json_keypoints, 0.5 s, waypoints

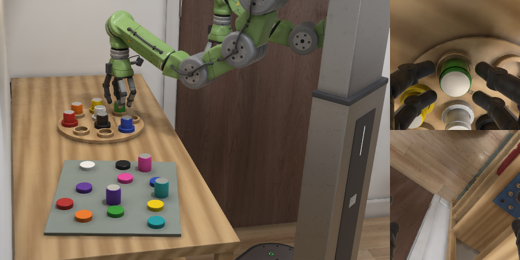R 410 -97 140, 0 0 -100, 0 100 0, 126, tips 18 -74 147, 18 74 147, -18 74 147, -18 -74 147. L 564 241 58, 0 0 -100, -97 24 0, 41, tips 18 28 146, 18 -28 146, -18 -28 147, -18 28 146. Base. Camera -798 1706 802, 54 -75 -39, -80 -60 5
{"right": {"points": [410.1, -97.4, 260.0, 409.9, -170.5, 140.0, 409.9, -24.4, 140.0], "thumb": [18.4, -73.8, 146.7], "index": [18.4, 73.6, 146.7], "middle": [-18.4, 73.6, 146.7], "ring": [-18.4, -73.6, 146.7]}, "left": {"points": [564.2, 240.8, 178.0, 534.7, 248.3, 58.0, 593.8, 233.9, 57.9], "thumb": [18.2, 28.5, 146.4], "index": [18.4, -28.3, 146.3], "middle": [-18.4, -28.1, 146.6], "ring": [-18.4, 28.3, 146.5]}, "base": [0.0, 0.0, 0.000]}

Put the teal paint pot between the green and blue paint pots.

{"right": {"points": [410.0, -97.7, 259.9, 409.9, -170.7, 139.9, 409.9, -24.6, 140.0]}, "left": {"points": [527.7, 281.6, 233.8, 498.5, 288.5, 113.8, 556.7, 274.5, 113.8], "thumb": [18.1, 28.4, 146.4], "index": [18.4, -28.5, 146.1], "middle": [-18.4, -28.3, 146.4], "ring": [-18.4, 28.3, 146.3]}, "base": [0.0, 0.1, 0.000]}
